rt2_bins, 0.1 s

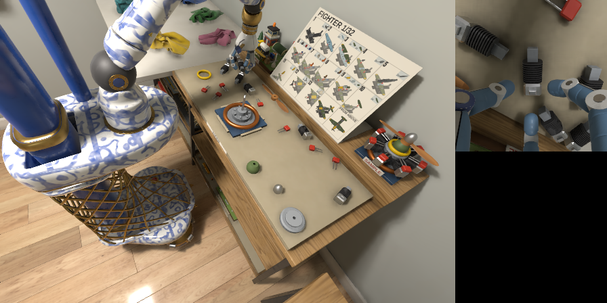R 568 113 923, -1 -1 -100, -9 100 -1, 44, tips 0 -30 147, 26 15 147, -26 15 146. Base. Camera 52 -597 1451, 35 49 -80, 88 -47 10

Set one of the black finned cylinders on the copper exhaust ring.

0 128 129 128 128 128 128 175 128 128 128 128 128 128 128 128 128 128 128 128
